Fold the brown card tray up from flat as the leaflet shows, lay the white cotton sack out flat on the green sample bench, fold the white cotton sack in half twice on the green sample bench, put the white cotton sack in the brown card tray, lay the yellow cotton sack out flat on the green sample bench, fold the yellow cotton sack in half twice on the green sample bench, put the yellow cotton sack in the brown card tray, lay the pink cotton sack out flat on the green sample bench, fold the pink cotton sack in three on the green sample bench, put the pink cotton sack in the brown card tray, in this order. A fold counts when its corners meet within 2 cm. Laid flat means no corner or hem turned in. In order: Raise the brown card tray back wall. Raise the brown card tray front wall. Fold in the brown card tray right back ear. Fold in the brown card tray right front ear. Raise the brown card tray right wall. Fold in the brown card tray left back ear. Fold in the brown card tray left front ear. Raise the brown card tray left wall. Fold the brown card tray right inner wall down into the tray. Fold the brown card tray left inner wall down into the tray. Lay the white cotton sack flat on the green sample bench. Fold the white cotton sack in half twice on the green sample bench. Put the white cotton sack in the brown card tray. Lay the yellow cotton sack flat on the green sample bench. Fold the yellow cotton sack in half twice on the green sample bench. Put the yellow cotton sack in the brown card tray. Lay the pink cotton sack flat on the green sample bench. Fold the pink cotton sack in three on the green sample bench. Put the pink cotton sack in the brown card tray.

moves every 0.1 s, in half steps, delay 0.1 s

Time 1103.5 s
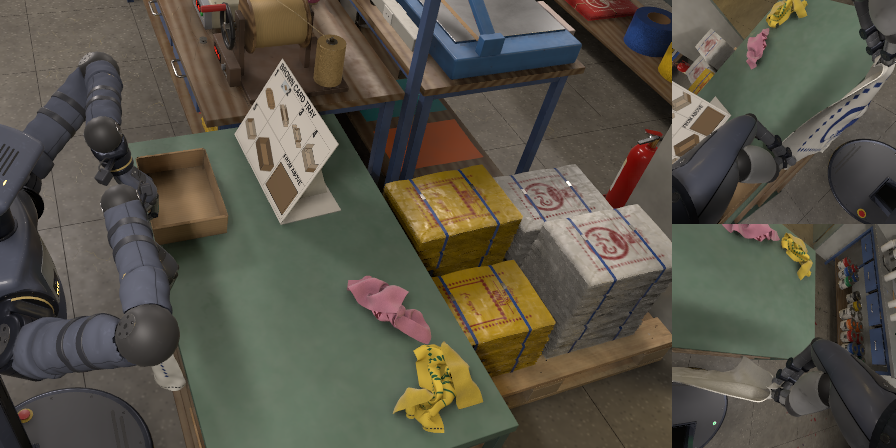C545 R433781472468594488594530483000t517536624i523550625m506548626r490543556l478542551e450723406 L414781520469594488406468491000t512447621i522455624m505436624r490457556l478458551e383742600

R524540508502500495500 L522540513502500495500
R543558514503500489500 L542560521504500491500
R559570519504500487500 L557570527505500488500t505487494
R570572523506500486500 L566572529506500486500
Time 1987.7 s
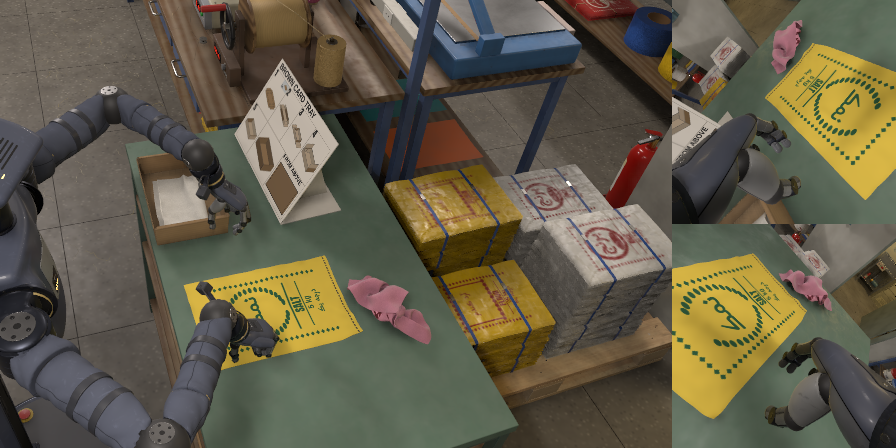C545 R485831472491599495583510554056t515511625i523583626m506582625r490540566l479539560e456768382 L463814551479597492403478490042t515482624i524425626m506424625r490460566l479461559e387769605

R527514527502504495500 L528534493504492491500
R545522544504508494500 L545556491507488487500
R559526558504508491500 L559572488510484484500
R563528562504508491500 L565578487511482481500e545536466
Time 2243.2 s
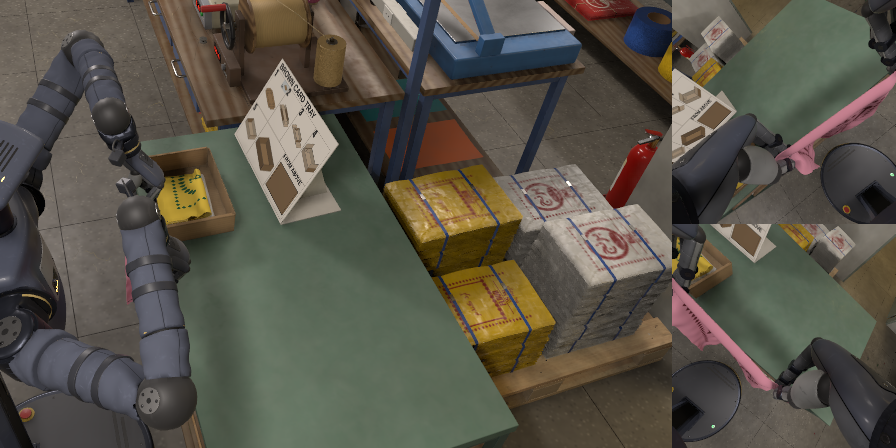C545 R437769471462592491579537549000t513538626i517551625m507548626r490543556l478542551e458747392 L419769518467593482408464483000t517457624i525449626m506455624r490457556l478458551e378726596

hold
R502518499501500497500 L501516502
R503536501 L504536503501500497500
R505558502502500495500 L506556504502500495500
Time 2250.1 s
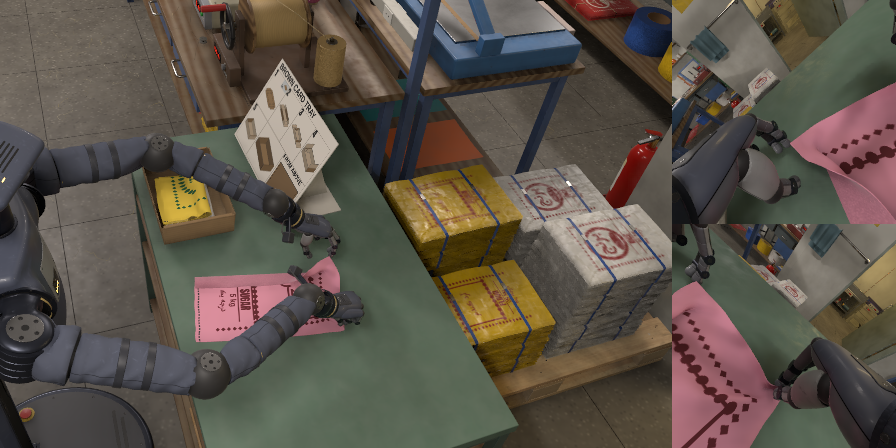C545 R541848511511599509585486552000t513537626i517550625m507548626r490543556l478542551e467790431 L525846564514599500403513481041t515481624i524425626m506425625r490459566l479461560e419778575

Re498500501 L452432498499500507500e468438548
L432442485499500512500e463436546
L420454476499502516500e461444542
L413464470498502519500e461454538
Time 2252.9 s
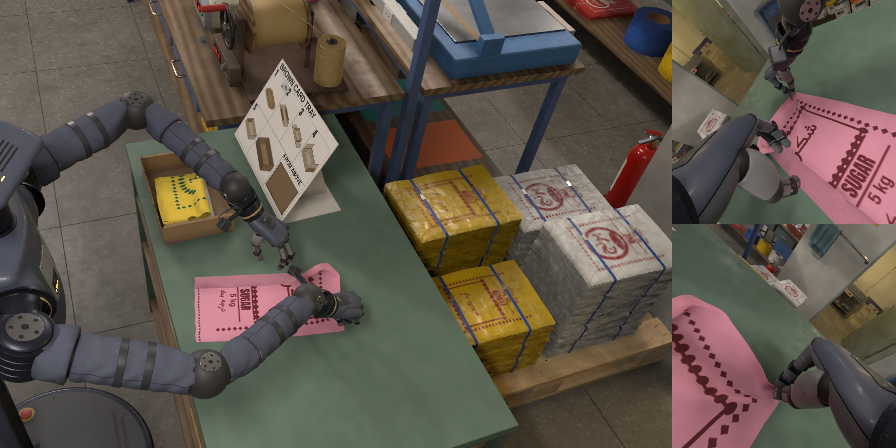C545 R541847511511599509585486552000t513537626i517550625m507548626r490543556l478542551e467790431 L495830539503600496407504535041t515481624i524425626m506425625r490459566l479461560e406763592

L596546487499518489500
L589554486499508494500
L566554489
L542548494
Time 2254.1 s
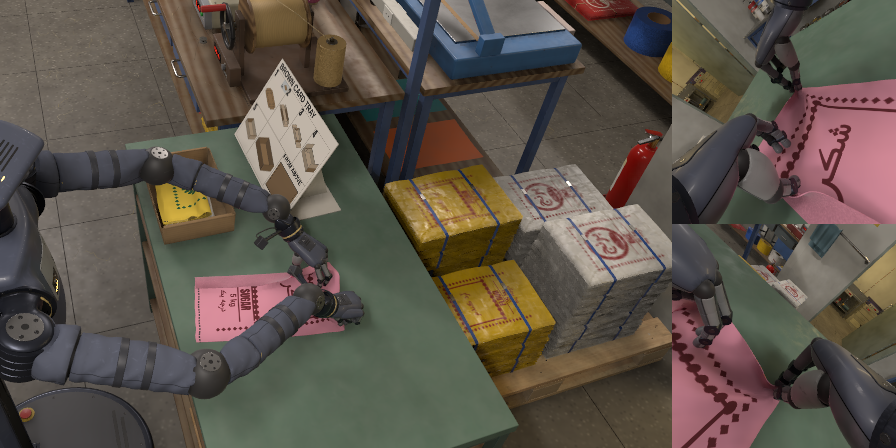C545 R541847511511599509585486552000t513537626i517550625m507548626r490543556l478542551e467790431 L519850543510599494413512548040t515481624i524425626m506425625r490459566l479461560e418787573

L482500531
L482500531
L476500523
L471500513t500501500
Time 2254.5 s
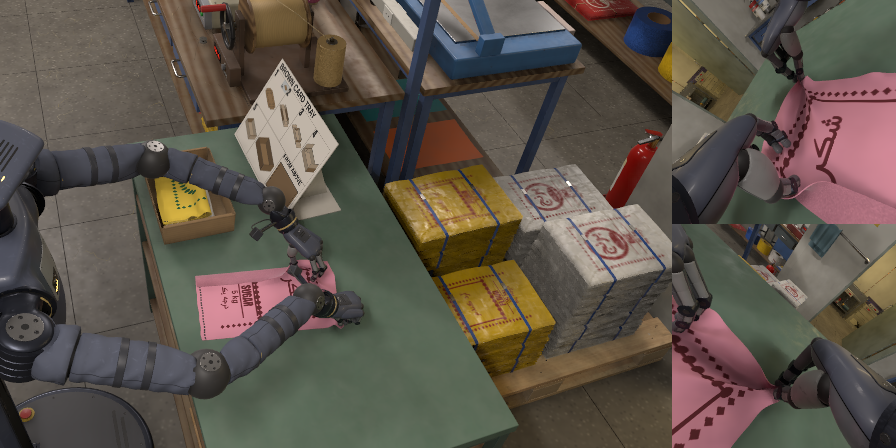C545 R541847511511599509585486552000t513537626i517550625m507548626r490543556l478542551e467790431 L515850550510599494413512548040t515480624i524425626m506425625r490459566l479461560e414787579

L466498504
L462500497e475482535
L459500494t500502500
L459500494
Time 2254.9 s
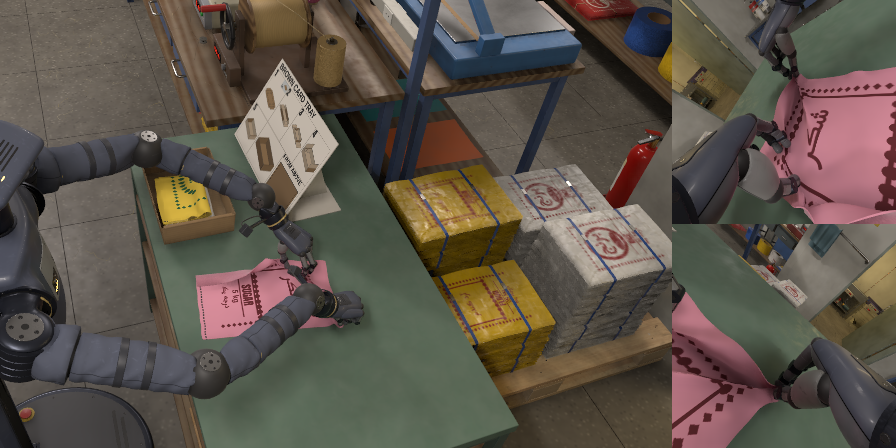C545 R541848511511599509585486552000t513537626i517550625m507548626r490543556l478542551e467790431 L508850551511599494413512548039t515480624i524425626m506425625r490459566l479461560e409785587

L459500494
L459498494
L460498496
L461500495
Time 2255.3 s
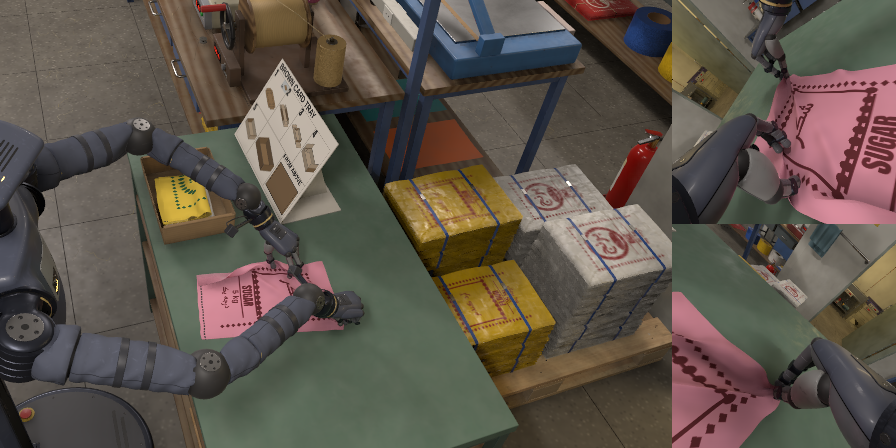C545 R541848511511599509585486552000t513537626i517550625m507548626r490543556l478542551e467790431 L499850550511599494413512548041t515481624i524425626m506425625r490459566l479461560e403782593

L470500495t500499500
L478500496e488488511
L487500497e494490505
hold
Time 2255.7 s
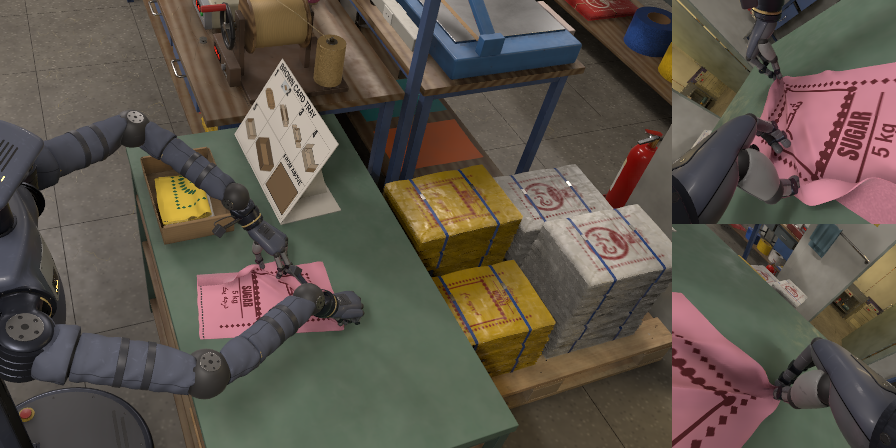C545 R541847511511599509585486552000t513537626i517550625m507548626r490543556l478542551e467790431 L493850549510599494413512548040t515481624i524425626m506425625r490459566l479461560e399779597

hold
hold
L495498498
L487498497
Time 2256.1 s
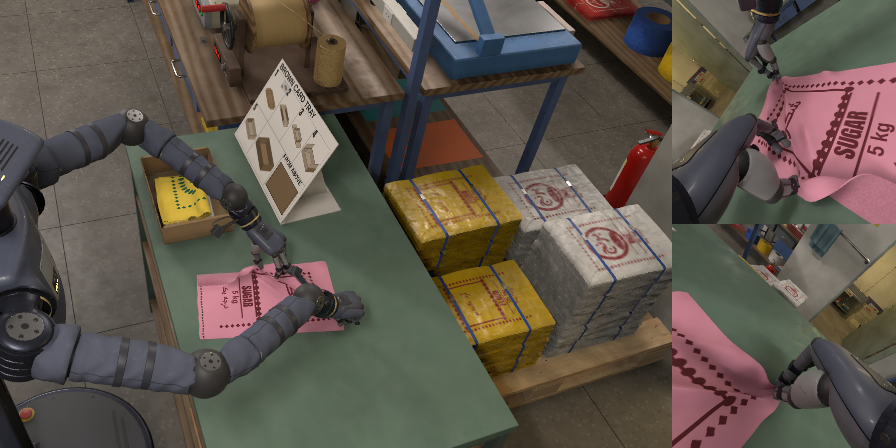C545 R541848511511599509585486552000t513537626i517550625m507548626r490543556l478542551e467790431 L492850549510599493413512548040t515480624i524425626m506425625r490459566l479461560e399779597

L478498496
L473498496
L472498494
L471500492
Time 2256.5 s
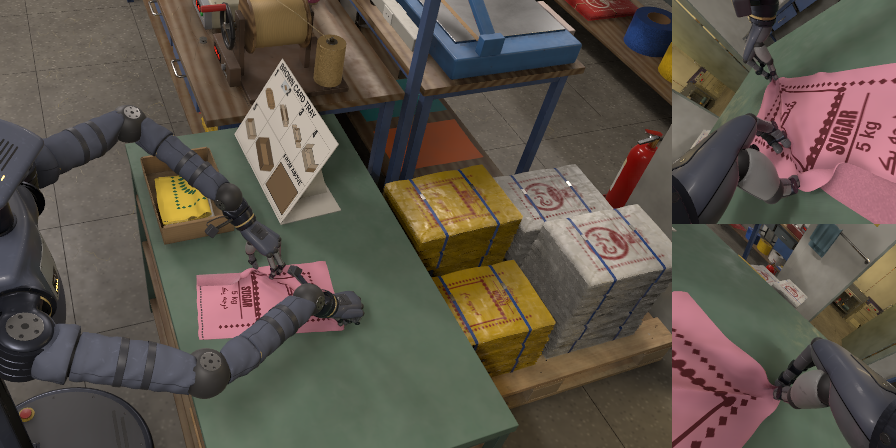C545 R541848511511599509585486552000t513537626i517550625m507548626r490543556l478542551e467790431 L488849548510599494413512548040t515480624i524425626m506425625r490459566l479461560e396778600

L470500493
L470498495
L470498495e487492509
L470500495e487492509
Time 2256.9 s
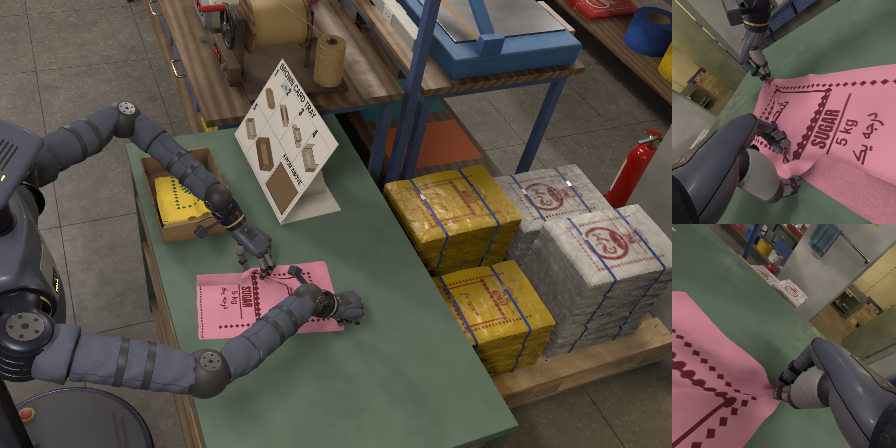C545 R541848511511599509585486552000t513537626i517550625m507548626r490543556l478542551e467790431 L482849547510599494413512548040t515480624i524425626m506425625r490459566l479461560e393777602

L471500497
L471500497
L472498498
L470500498
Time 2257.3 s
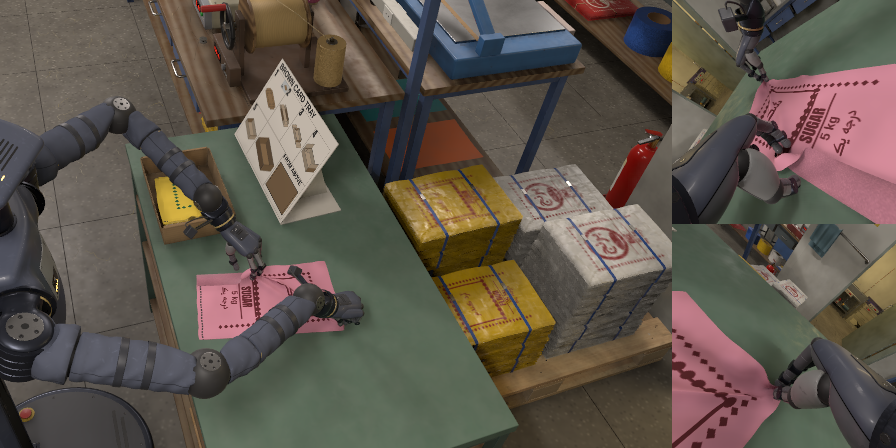C545 R541848511511599509585486552000t513537626i517550625m507548626r490543556l478542551e467790431 L475849546510599493413512548040t515480624i524425626m506425625r490459566l479461560e389776605

L470500498
L470500498
L475500499
L484500499
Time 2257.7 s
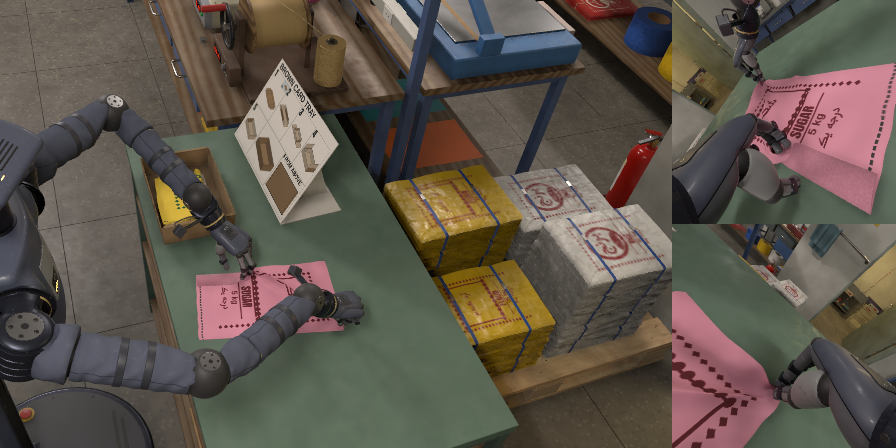C545 R541847511511599509585486552000t513537626i517550625m507548626r490543556l478542551e467790431 L469849546510599494413512548040t515480624i524425626m506425625r490459566l479461560e384777607

L493500499
L497500499
hold
hold
Rt505527490i503487495m498492495r500500501
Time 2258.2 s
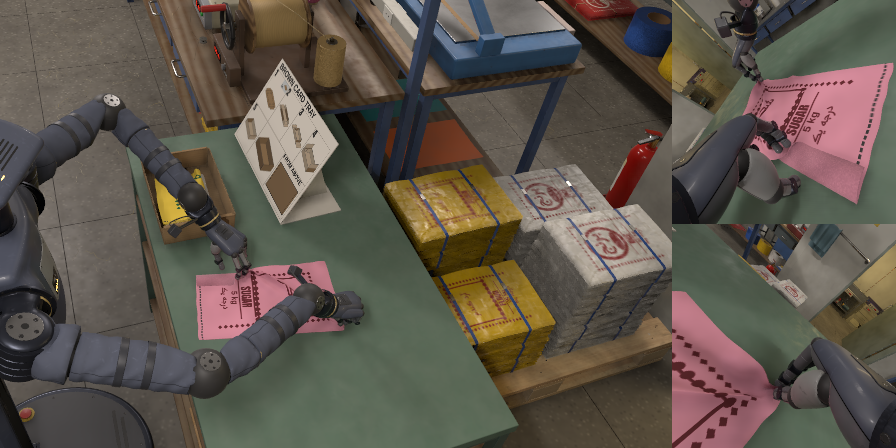C545 R541848511511599509585486552000t513537626i517550625m507548626r490543556l478542551e467790431 L467849546510599494413512548040t515480624i524425626m506425625r490459566l479461560e382777608

Rt503510495i505497498m500504498r500499502l501499503
Rt502491498i504514500m500518499r500498505l501498507
Rt501484499i501522502m499519500r500498508l500498505
Rt501481500i501525499m499521501
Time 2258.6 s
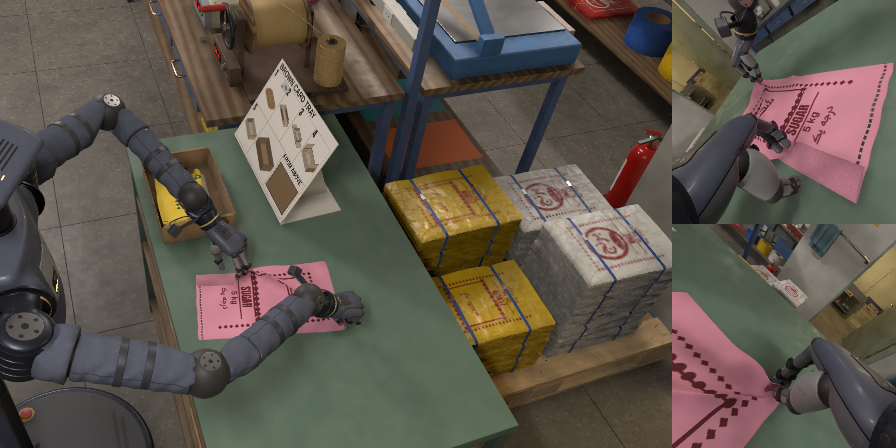C545 R541847511511599509585486552000t514538624i523551626m507554624r490541559l479540554e467790431 L467849546510599493413512548040t515480624i524425626m506425625r490459566l479461560e382777608

Rt500489500i500514499m499511500r500500504l500500502
Rt500497500i500504499m500504500r500500502
hold
Rl501500501
hold
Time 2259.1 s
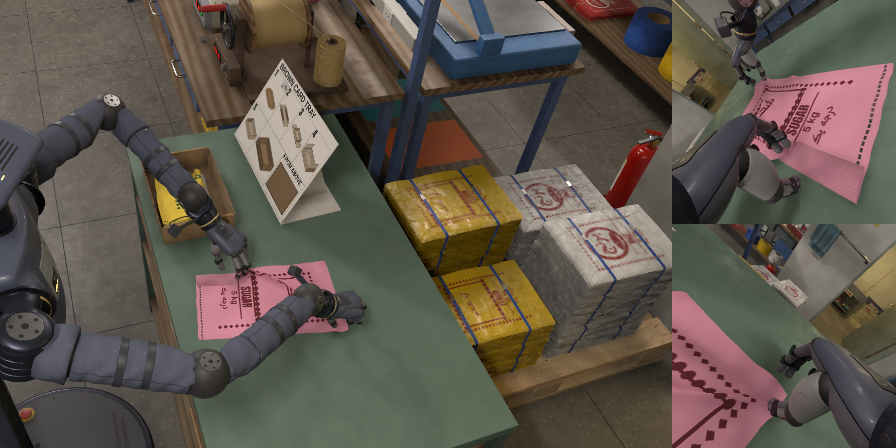C545 R541847511511599509585486552036t515521625i524572625m506572625r490540566l479540559e467790431 L467849546510599493413512548040t515480624i524425626m506425625r490459566l479461560e382777608

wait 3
R504500498
R508502498
R510504497
R510504497
R512502496
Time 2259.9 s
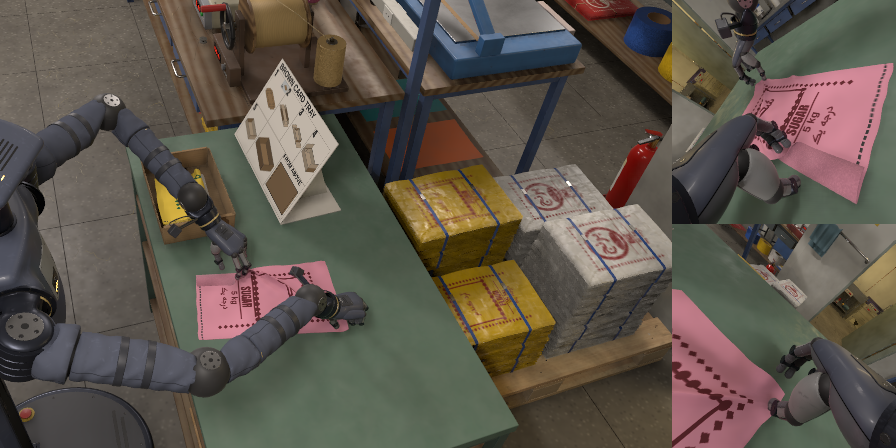C545 R543848511511599509585486552036t515521625i524572625m506572625r490540566l479540559e467790432 L467849546510599493413512548040t515480624i524425626m506425625r490459566l479461560e382777608

R513498495
R513496495
R512492494
R512488492
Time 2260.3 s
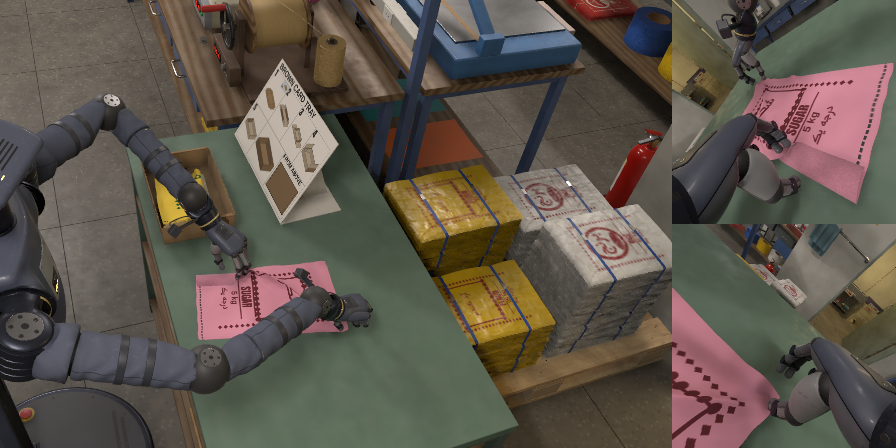C545 R545848510511599509584486552036t515521625i524572625m506572625r490540566l479540559e467790434 L467849546510599493413512548040t515480624i524425626m506425625r490459566l479461560e382777608

R500470491
R479446490
R454444490500492500500e508470437
R427464493498482501500
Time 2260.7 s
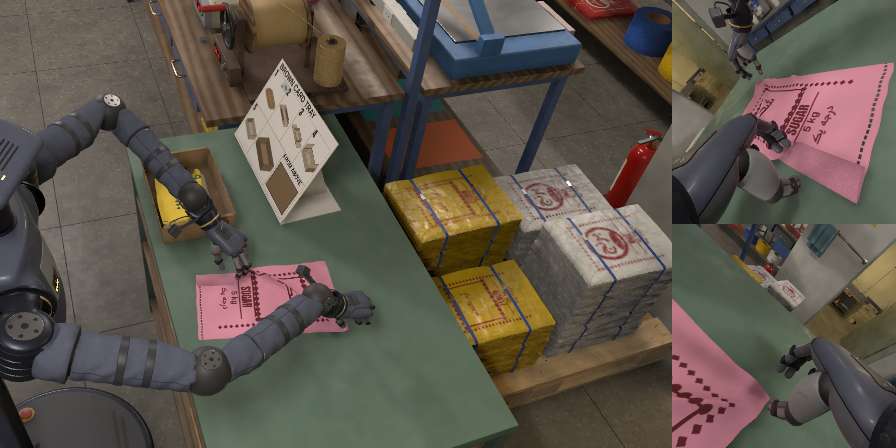C545 R545841508511599509585486552036t515521625i524572625m506572625r490540566l479540559e467787430 L467849546510599493413512548040t515480624i524425626m506425625r490459566l479461560e382777608

R408484495498474501500
R400494497498470501500
R395500497497470504500
R394502498497468504500e492498453
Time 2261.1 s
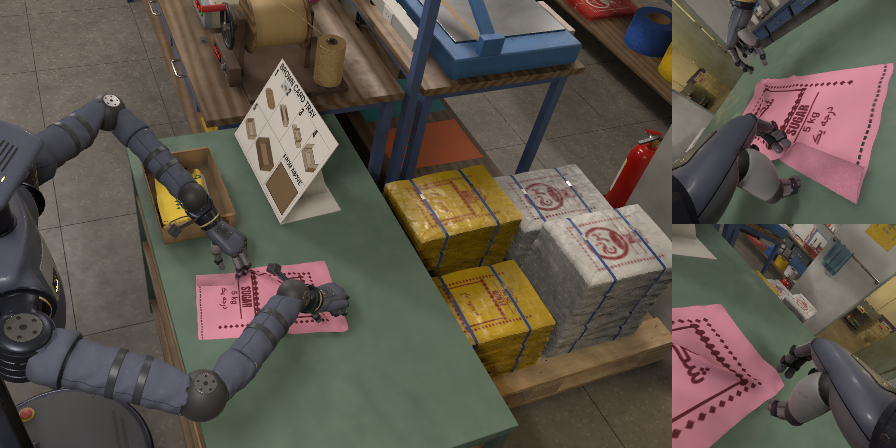C545 R527836507510599510574486565036t515521625i524572625m506572625r490540566l479540559e467785415 L467849546510599493413512548040t515480624i524425626m506425625r490459566l479461560e382777608

R394502498496468502500e492494457
R396502499498468501500e492494462
R407502498499472503500
R428502499497478504500
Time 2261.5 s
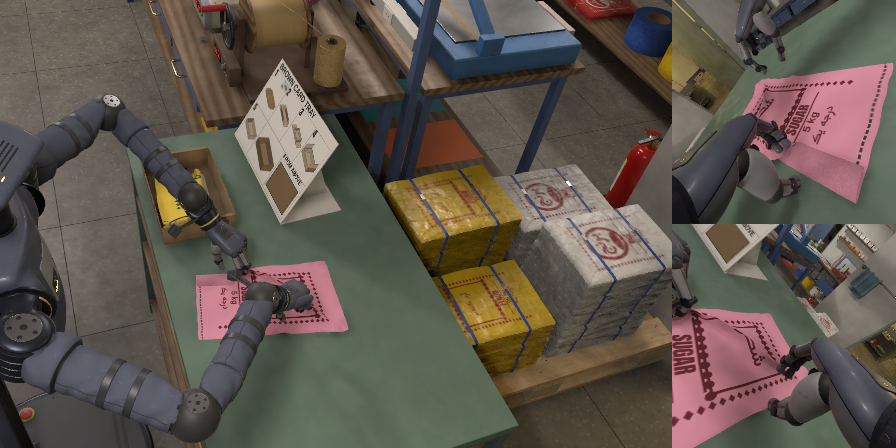C545 R504836507507599510558488581036t515521625i524572625m506572625r490540566l479540559e465784405 L467849546510599493413512548040t515480624i524425626m506425625r490459566l479461560e382777608

R455502500498486501500
R480502501
hold
R500500500499500503500
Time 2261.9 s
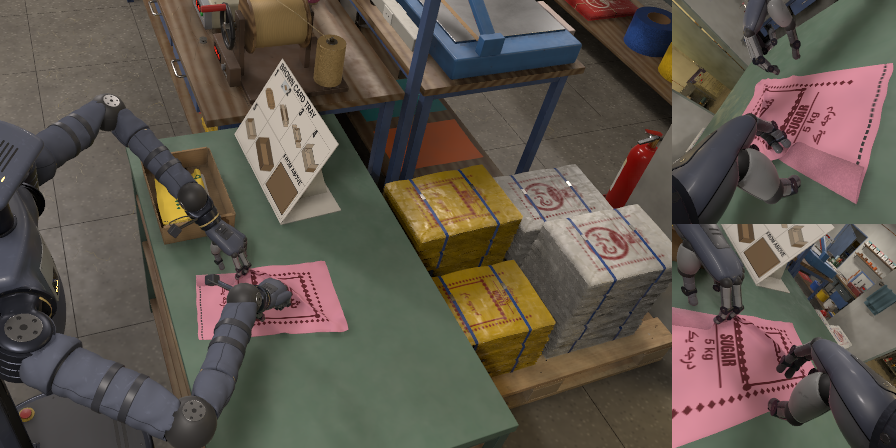C545 R493836506506599510548489587036t515521625i524572625m506572625r490540566l479540559e464784402 L467849546510599493413512548040t515480624i524425626m506425625r490459566l479461560e382777608

hold
hold
R479506508502494499500
R455514516504488498500
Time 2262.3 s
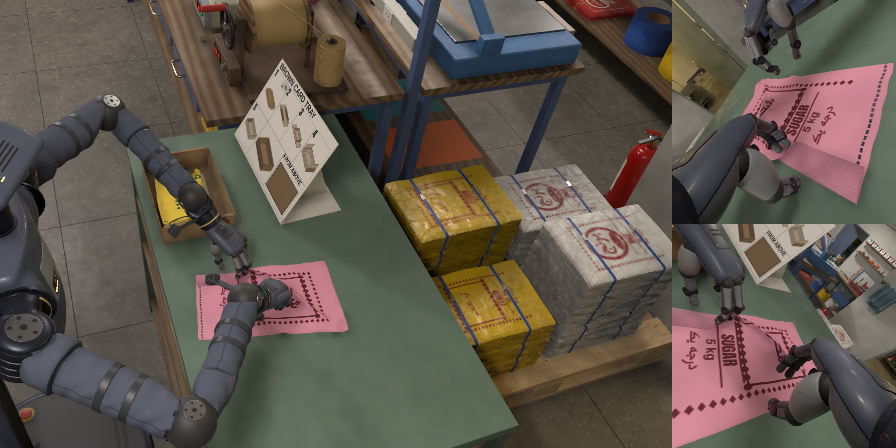C545 R493836506505599509549490587036t515521625i524572625m506572625r490540566l479540559e464784402 L467849546510599493413512548040t515480624i524425626m506425625r490459566l479461560e382777608

R429522527505480497500
R412528534507476496500
R419532530507478496500
R439532522506484499500
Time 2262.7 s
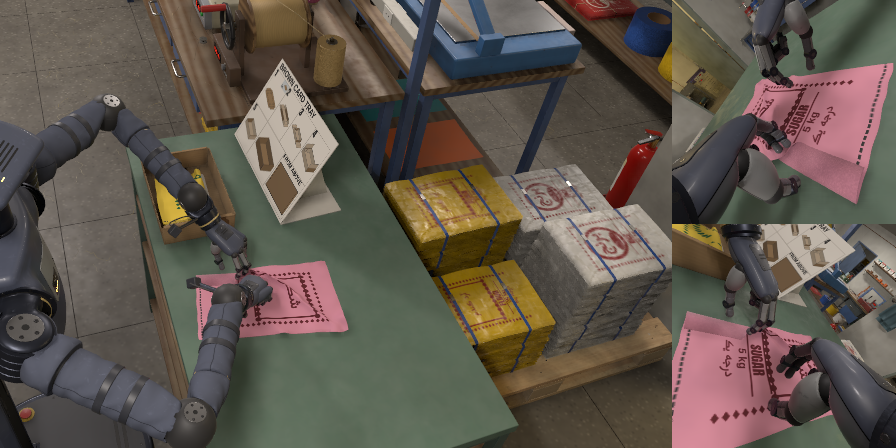C545 R479841512505599514536485592036t515521625i524572625m506572625r490540566l479540559e463789403 L467849546510599493413512548040t515480624i524425626m506425625r490459566l479461560e382777608

R464530509e496518505
R485530501e496512502
R495524498
R497518499500498500500
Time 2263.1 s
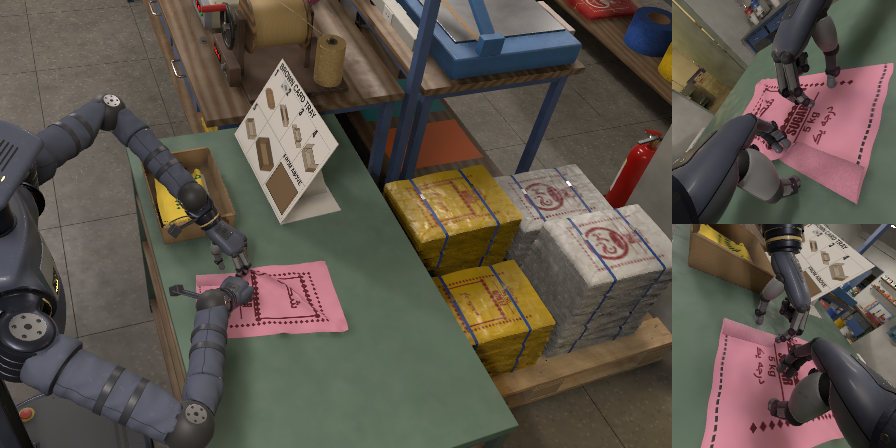C545 R470847515505598517530483594036t515521625i524572625m506572625r490540566l479540559e463794404 L467849546510599493413512548040t515480624i524425626m506425625r490459566l479461560e382777608

hold
R499504498500500500500
hold
hold
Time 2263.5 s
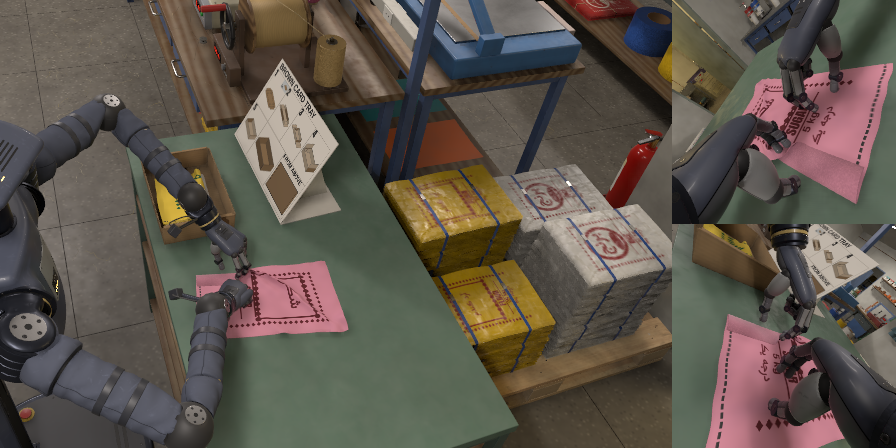C545 R470850515505598517529482594036t515522625i524572625m506572625r490540566l479540559e462795404 L466849546510599493413512548040t515480624i524425626m506425625r490459566l479461560e382777608

R500504500496500502500
R501504502492500502500t501499500
R501506502486500503500
R501508502482500505500
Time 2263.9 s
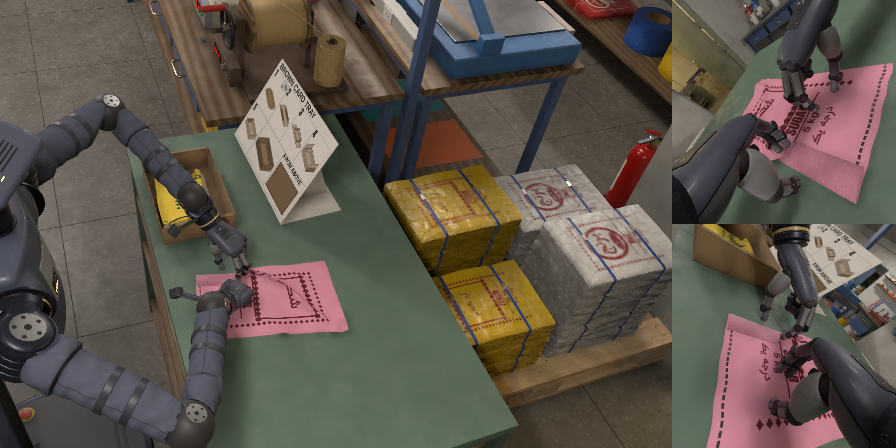C545 R470850515504599514529485595035t515522624i524572625m506572625r490540566l479540559e463794406 L466849546510599494413512548040t515480624i524425626m506425625r490459566l479461560e382777608

R501508502485500505500t501498500
R500506500490500503500t501497500
R500506500
R501504497498500501500
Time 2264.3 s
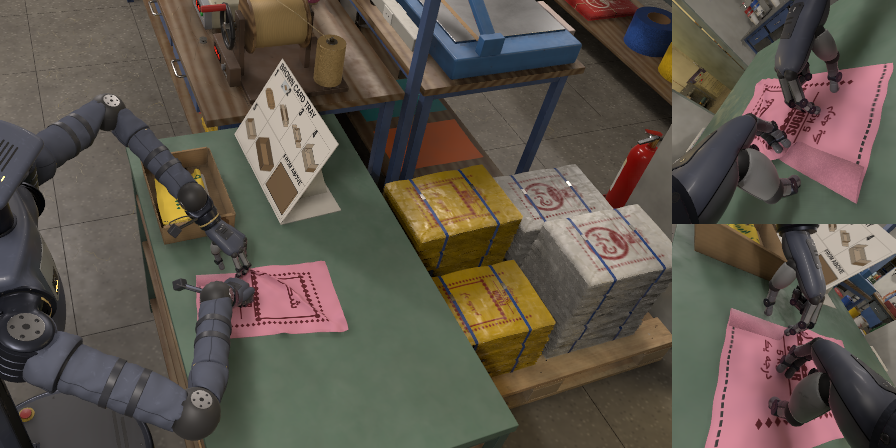C545 R470851515501600504529496596035t515523624i524572625m506572625r490540566l479540559e465791410 L466849546510599493413512548040t515480624i524425626m506425625r490459566l479461560e382777608

R501504497t500497500
hold
R500504500t500497501
R500506500t500497501
hold
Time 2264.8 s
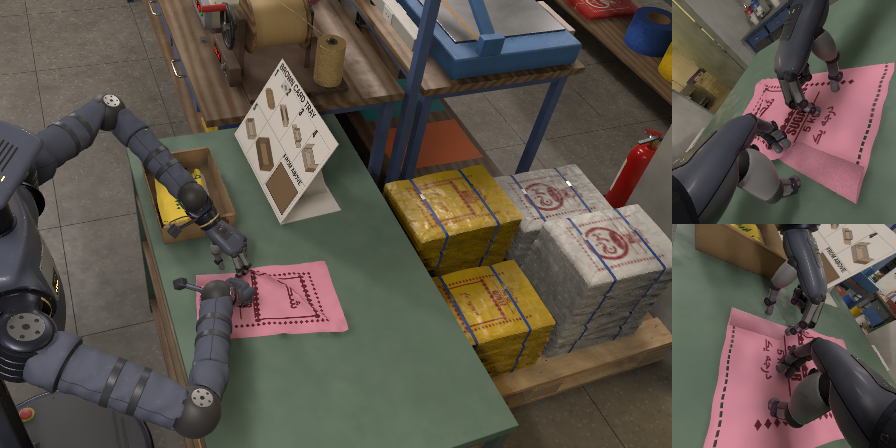C545 R470851515501600503529497596036t515521624i524572625m506572625r490540566l479540559e465791411 L466849546510599493413512548040t515480624i524425626m506425625r490459566l479461560e382777608

R501508497
R501510497
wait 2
Rt500497501 L509498500504500507500
L515496499509500513500e538476483
Rt500497501 L523492497514500522500
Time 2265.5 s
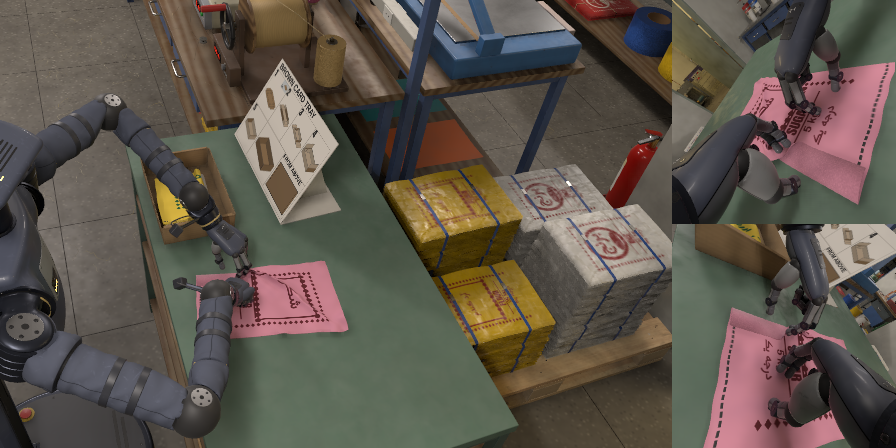C545 R470851515501600503529497596036t515521624i524572625m506572625r490540566l479540559e465791411 L467849546507600495413508548040t515480624i524425626m506425625r490459566l479461560e383776608

R501510497 L527490495515500526500
L522496495514500522500
L514506497507500514500
L504510498
